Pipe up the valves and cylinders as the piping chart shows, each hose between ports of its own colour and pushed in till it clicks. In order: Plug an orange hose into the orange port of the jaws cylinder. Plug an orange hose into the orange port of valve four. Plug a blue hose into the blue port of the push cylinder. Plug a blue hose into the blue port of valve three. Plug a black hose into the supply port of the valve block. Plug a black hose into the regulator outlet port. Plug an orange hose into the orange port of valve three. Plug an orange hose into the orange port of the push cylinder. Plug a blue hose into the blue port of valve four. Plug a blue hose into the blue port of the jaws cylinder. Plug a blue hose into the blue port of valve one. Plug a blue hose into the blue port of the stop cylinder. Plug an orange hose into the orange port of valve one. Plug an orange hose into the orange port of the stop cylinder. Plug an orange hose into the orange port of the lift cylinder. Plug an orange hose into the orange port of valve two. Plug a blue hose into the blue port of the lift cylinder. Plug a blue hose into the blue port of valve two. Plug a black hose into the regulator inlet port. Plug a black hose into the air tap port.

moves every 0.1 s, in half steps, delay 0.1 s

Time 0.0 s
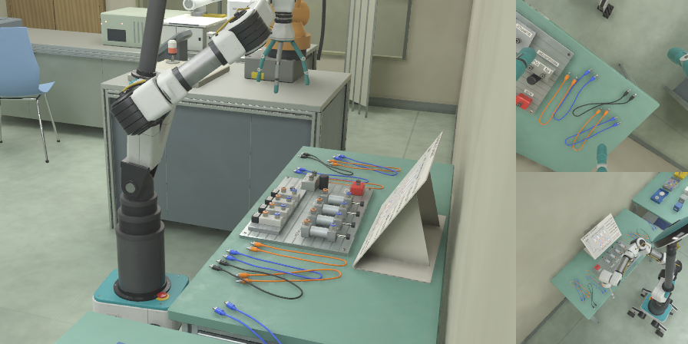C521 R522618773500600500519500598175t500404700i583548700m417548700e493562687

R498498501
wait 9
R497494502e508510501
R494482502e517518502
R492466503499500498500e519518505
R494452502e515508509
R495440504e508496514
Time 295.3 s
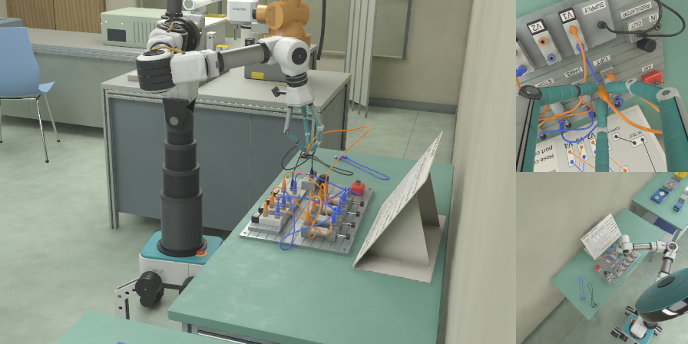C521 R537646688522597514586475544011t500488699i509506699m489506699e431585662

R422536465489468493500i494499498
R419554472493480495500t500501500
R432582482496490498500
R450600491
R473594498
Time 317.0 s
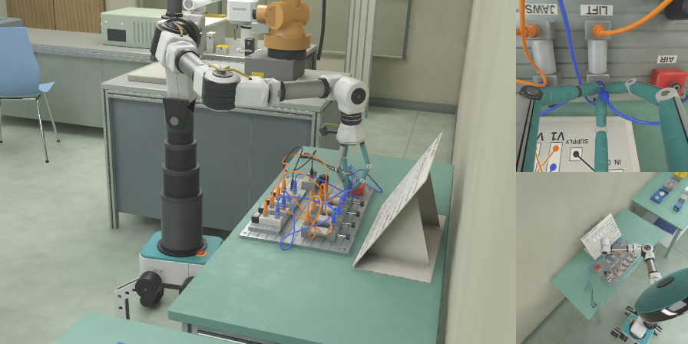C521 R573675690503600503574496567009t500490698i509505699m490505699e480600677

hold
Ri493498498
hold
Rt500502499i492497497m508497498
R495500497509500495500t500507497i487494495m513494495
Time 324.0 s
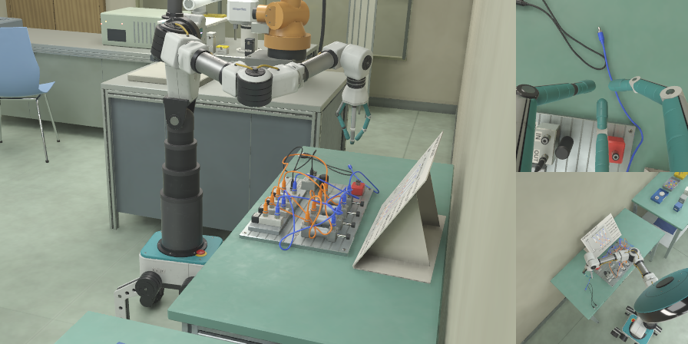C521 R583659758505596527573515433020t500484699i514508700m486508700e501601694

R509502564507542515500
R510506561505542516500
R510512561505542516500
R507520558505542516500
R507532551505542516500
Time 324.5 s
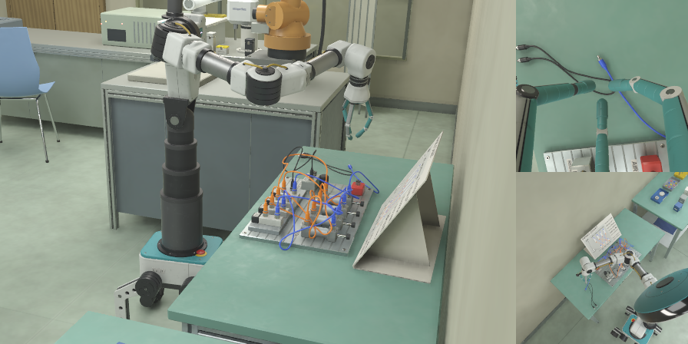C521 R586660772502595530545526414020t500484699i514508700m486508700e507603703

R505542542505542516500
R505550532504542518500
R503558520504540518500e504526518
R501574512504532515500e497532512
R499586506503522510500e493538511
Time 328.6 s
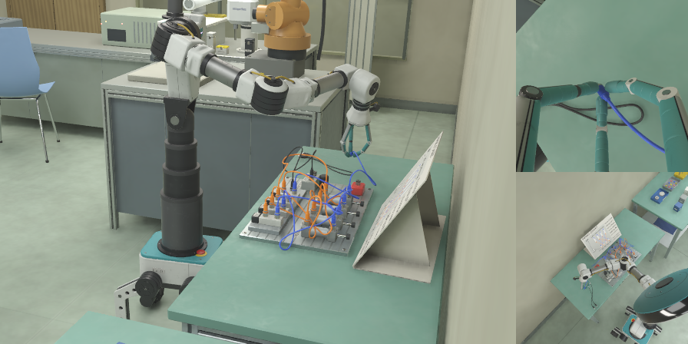C521 R588677781497594534511534407010t500489699i510505699m490505699e510610710

R497402457498480491500
R495418445497468487500
R495434438496462482500
R497444431496460482500
R495452425495458484500
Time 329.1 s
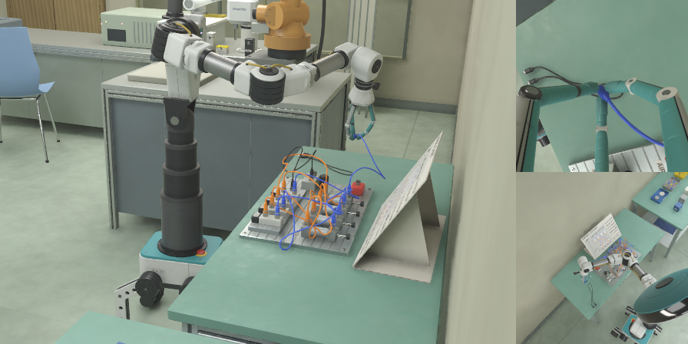C521 R587660768499595532535530411010t500489698i510506699m490506699e507602702

R495456422495458484500m507498497
R494460421495458484500
R492460422495458484500
R492460422495456484500
R489462422493458485500e470474465
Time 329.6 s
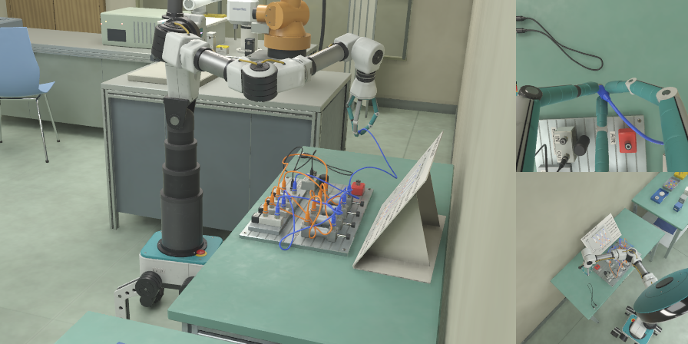C521 R587651750502596529565521427010t500489698i510506699m490506699e501597694

R484466421493458485500
R478468420493458485500
R471472421493456485500
R468476421493458485500
R462480423493458485500i492498498
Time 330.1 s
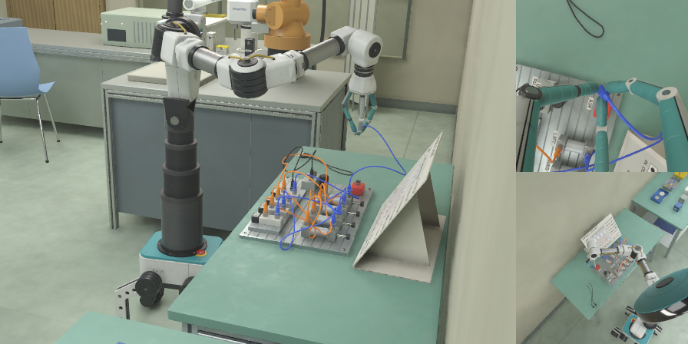C521 R582644731505597525587508452010t500489698i510506699m490506699e493593685

R459482423492458486500i492498497m508498498
R455484423492456486500
R453486425492456486500
R450488427492458486500
R447490430490458487500e435492462
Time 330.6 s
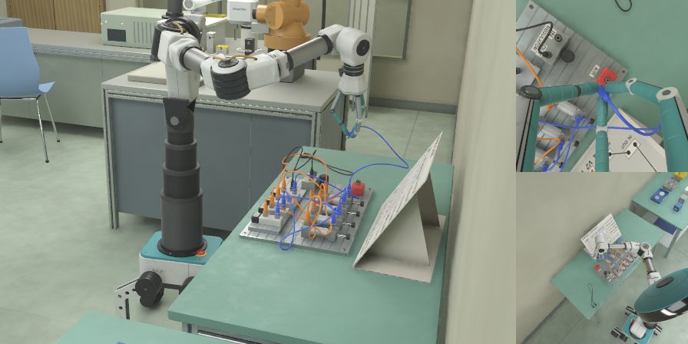C521 R573642713508597522599495483010t500489698i509506699m490506699e480592676

R444494432490458487500e433490464
R439496436491456489500t500501500
R435500440491456489500
R430504443491456489500
R428506447489458489500
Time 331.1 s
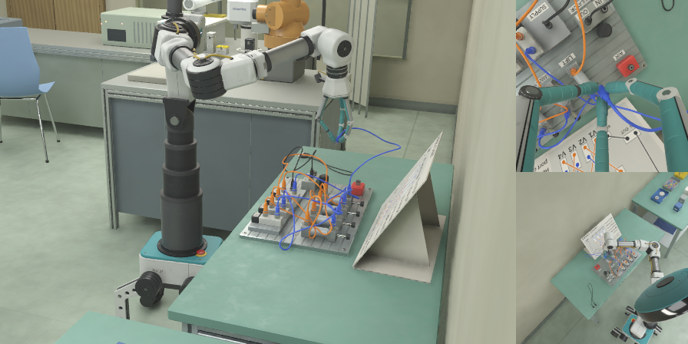C521 R560642698511598518597486518010t500488699i509506699m490506699e463591668

R426506449489458489500
R426510451490456490500
R426512451490456490500
R425520457490456490500
R425526460490460490500
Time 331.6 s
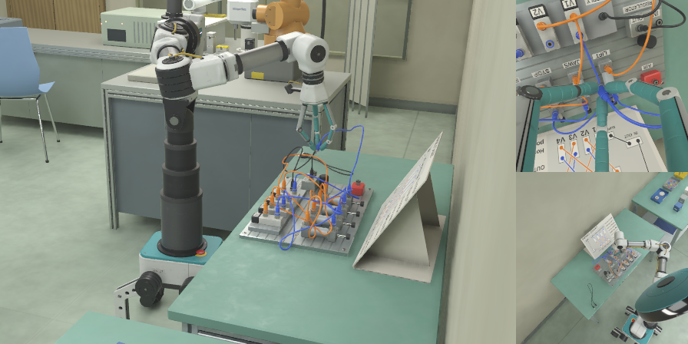C521 R544645686514598514584480550010t500488699i509506699m490506699e443589663

R422544465492468493500
R424562468495478497500
R440588479496488498500
R459604489
R478598497
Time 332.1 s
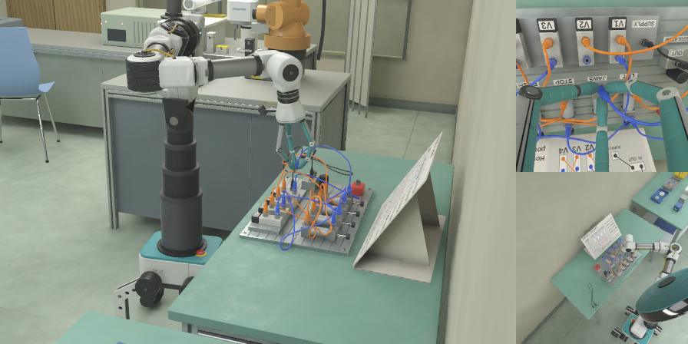C521 R529661679516598512574480564010t500488699i509506699m490506699e426586662

R488574501
R495540504
R498516504
hold
Rt500504499i494496498m507496498
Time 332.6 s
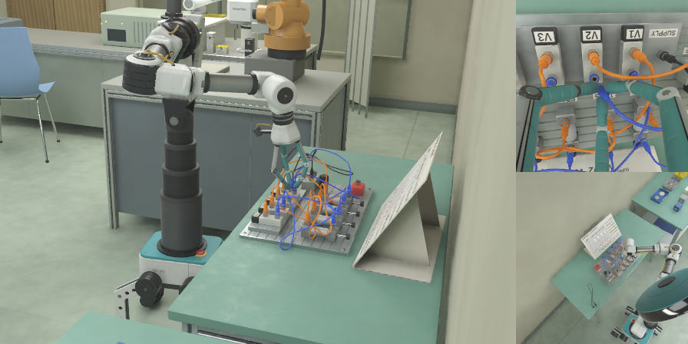C521 R528671679515598512574480564010t500488699i509506699m490506699e426587662

hold
hold
R498506501i493497498
R498514501
R498518501
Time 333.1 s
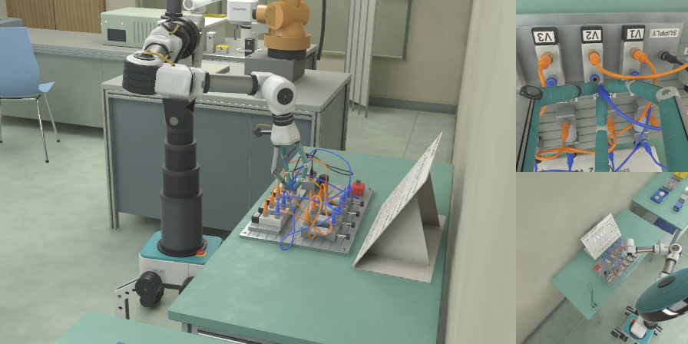C521 R528673679515598512574480564009t500489699i510505699m490505699e426588662

R500514503
hold
hold
hold
R497498502497500502500
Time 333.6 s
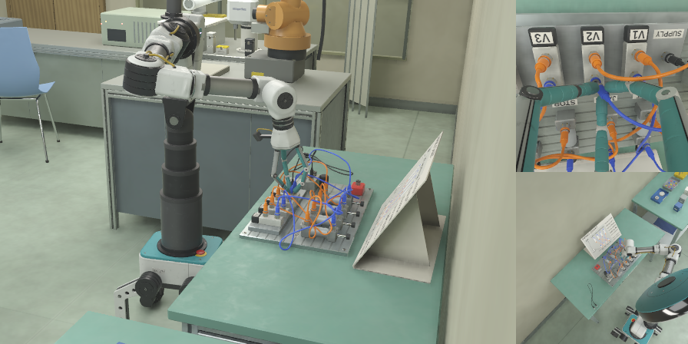C521 R528675679516598512574480564009t500489699i510505699m490505699e426588662

R497498502495500507500
R498498501490500513500
R498498501487500516500
R498498501485500520500
R497500502485500520500t500503499i493496497
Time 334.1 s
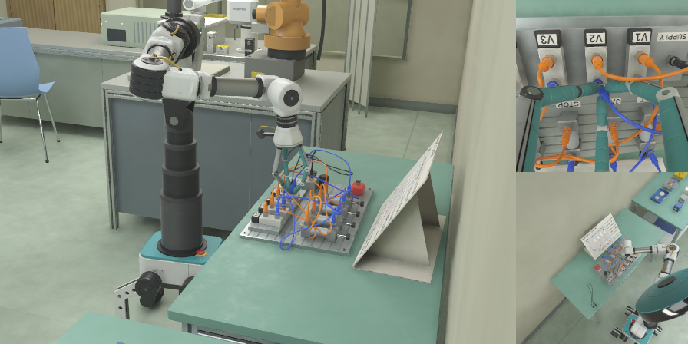C521 R527675678507600505575492565009t500490698i510505699m490505699e432591662

R497500502488500514500
R497500502
hold
hold
hold
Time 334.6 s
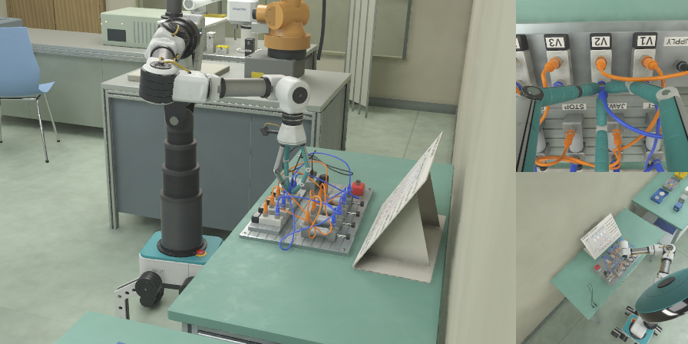C521 R527675678501600500576500565008t500490698i509505699m490505699e436593662

R497500500505500493500t500505498i491495497m509495496
R493500498511500489500t500509497i485492495m515492494
R492504496t500511496i483491493m517490493
R493508498m517490493
R498512501502500499500
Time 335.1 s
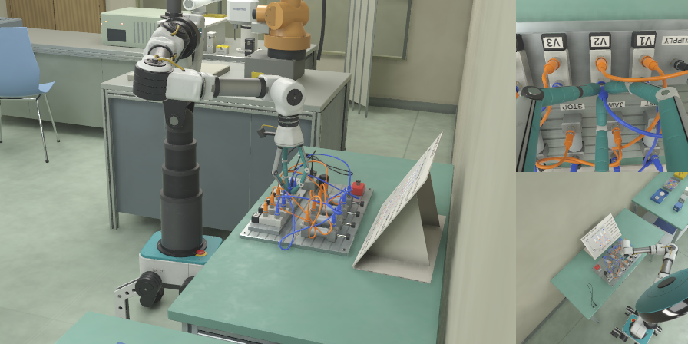C521 R527675678506600505575492565007t500492698i509505699m491505699e432591662

R498514501
R497514502
hold
hold
hold
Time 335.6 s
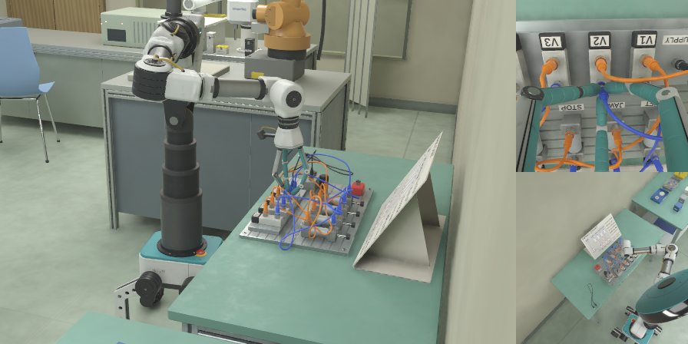C521 R527676678506600505575492565006t500492698i509505698m491505699e432591662

R494510499507500492500t500515494i477487489m524487489
R490510497510500484500t500516494i475486489m525486488
R490514497
R493518501m525485488
R497522502502500499500
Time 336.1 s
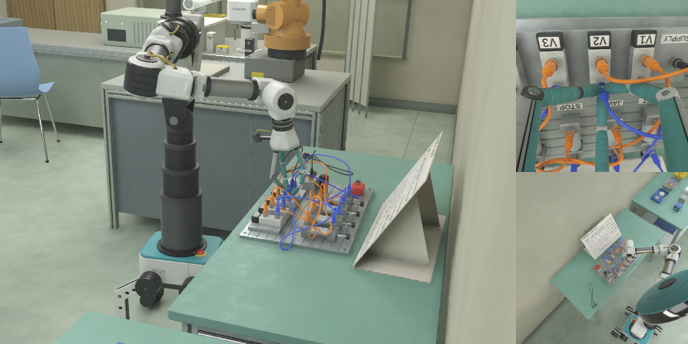C521 R527676678513599509574484565006t500493697i509505698m491505699e427589662

R497524502
R496524501
hold
hold
R500506503500500500500i476486489m524486489
